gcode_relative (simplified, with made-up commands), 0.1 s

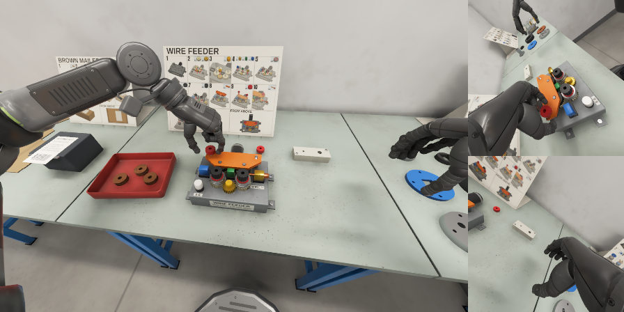R 405 -288 154, -1 8 -100, 100 5 0, 70, tips 15 4 125, 21 89 125, 4 89 126, -13 90 122, -28 91 109. L 465 129 104, 0 2 -100, -8 100 2, 26, tips 15 -18 124, 15 -74 125, 7 -44 72, -10 -41 64, -21 -40 57. Base. Head 8 35. Camera 169 12 394, 69 11 -71, 14 -99 -3

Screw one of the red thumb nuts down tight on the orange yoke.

T1 G91 G1 X0.0 Y0.0 Z0.0 A0.0 B0.0 C0.0 S70.2
T2 G91 G1 X-3.0 Y9.3 Z1.1 A0.2 B0.3 C-0.3 S25.5
T2 M100 (little) -0.4 0.0 1.6
